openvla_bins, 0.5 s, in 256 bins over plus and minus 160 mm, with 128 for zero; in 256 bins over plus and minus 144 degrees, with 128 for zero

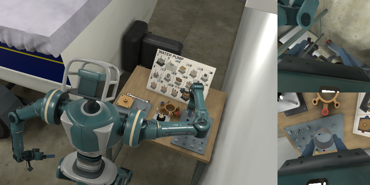R 328 116 1795, -5 68 73, 37 -66 65, 60. L -622 423 1933, 57 13 81, -82 -1 58, 110. Base. Camera 2283, 6 -69 -72

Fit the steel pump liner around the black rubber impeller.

42 113 91 128 128 128 128 128 128 128 128 128 128 255 128 128 128
